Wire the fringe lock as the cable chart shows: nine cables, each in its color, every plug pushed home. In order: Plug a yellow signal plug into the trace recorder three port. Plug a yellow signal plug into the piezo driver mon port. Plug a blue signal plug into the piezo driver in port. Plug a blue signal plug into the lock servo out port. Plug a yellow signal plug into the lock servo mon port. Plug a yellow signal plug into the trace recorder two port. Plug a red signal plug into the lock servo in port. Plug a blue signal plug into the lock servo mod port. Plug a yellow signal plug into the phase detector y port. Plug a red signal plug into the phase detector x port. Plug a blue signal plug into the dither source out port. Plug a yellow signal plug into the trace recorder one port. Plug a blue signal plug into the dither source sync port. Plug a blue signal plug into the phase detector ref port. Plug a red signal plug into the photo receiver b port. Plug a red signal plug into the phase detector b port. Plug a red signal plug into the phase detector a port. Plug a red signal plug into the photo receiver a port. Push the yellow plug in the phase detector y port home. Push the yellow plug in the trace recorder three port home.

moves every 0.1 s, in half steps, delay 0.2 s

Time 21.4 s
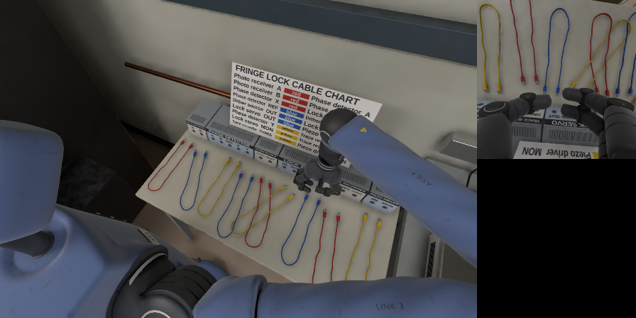C557 R555705343498600500409498542015t500480658i515518660m485518660e594594247

R599528472e504538445
R599526472
R601524471501498497500
R601524471
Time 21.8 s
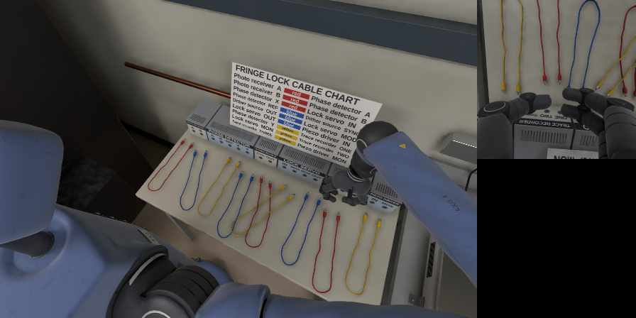C557 R577712336497600500409498542015t500480658i515518660m485518660e596603234

R601530475
R599538482499500496500
R583552498
R560564510
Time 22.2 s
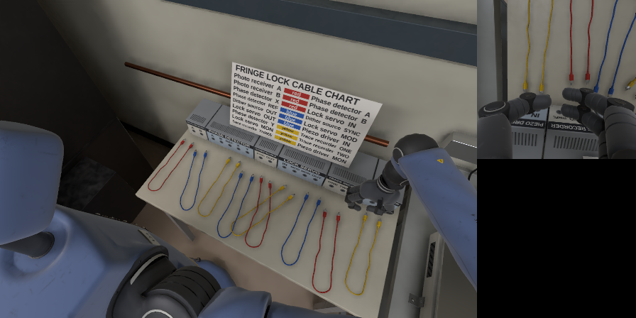C557 R599719330497600500409497541015t500480658i515518660m485518660e596611225

R535556520
R516538521
R504516514e503500515
Re501498504
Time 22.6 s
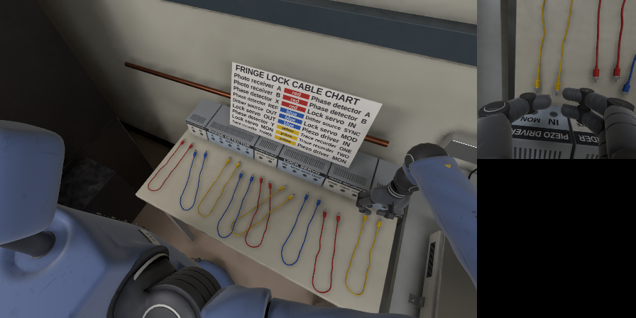C557 R611732332498600499409498541015t500480658i515518660m485518660e597615229

hold
hold
hold
hold
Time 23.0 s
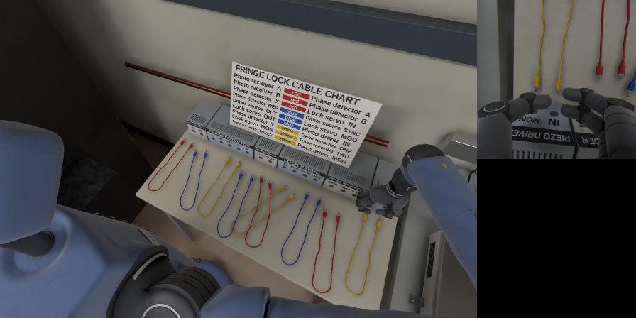C557 R611733333499600500409499541015t500480658i515518660m485518660e597614231

R496494501
R494492502
R494494502
hold
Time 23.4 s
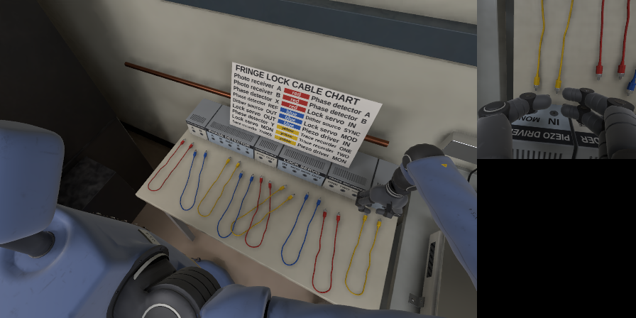C557 R611733333499600500409499541015t500480658i515518660m485518660e597614231

hold
R496500498
R489516491501502497500
R483534482498504494500
R485544481
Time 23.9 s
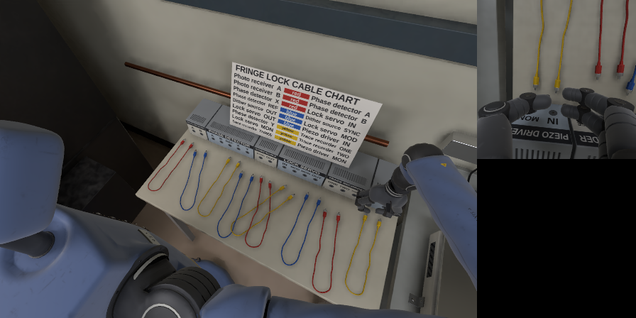C557 R611733334499600500409499541015t500480658i515518660m485518660e597614231

R487546484499502498500e503534491
R493542490
R498538497
R498528501
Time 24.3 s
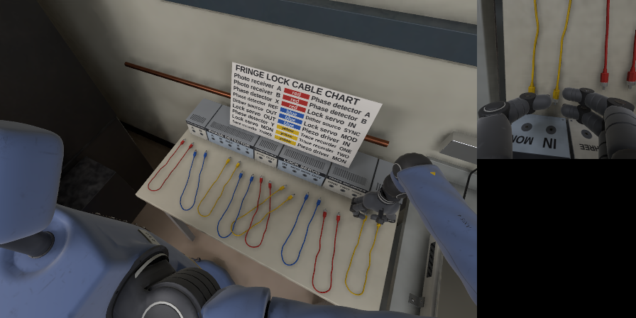C557 R608742330502600499410502543015t500480658i515518660m485518660e598619230

R496520501e502518503
R494510499e502522492
Re501520494
R498498497
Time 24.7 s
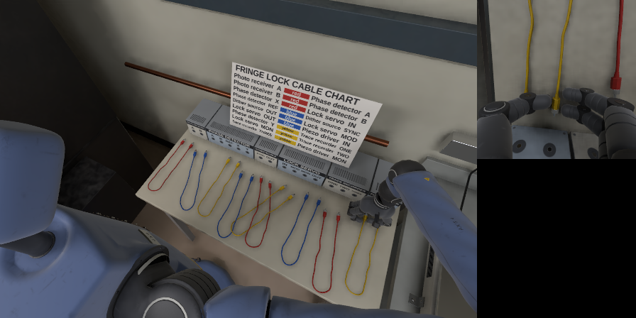C557 R608750330502600499410502543015t500480658i515518660m485518660e598622231

hold
hold
Rt500505500i500495500m500495500
R497498499
